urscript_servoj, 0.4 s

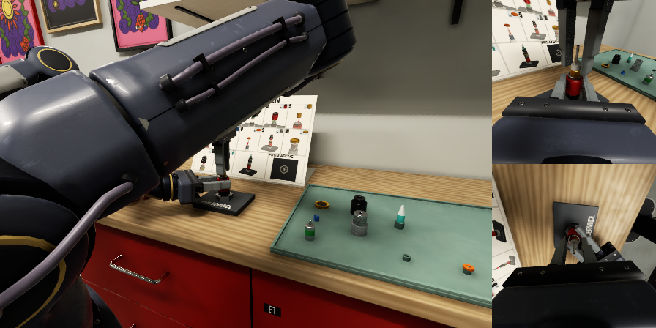R joints 16 60 58 79 -65 85 -50, 542 -99 100, 0 0 -100, -99 -17 0, 28. L joints -1 69 17 109 153 61 -29, 543 -99 61, 73 -68 -9, -68 -73 0, 29. Torso joints 530. Base. Camera 16 -403 288, 87 40 -29, 41 -91 -3
servoj([0.2825, 1.0404, 1.0181, 1.3802, -1.1357, 1.4784, -0.8693]) # right
rq_move(190) # right
servoj([-0.0160, 1.2115, 0.3001, 1.9063, 2.6640, 1.0721, -0.5136]) # left
rq_move(189) # left
set_torso([0.530])
set_base([0.000, 0.000, 0.0000])

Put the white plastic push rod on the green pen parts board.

servoj([0.2821, 1.0396, 1.0183, 1.3783, -1.1337, 1.4802, -0.8710]) # right
rq_move(197) # right
rq_move(255) # left
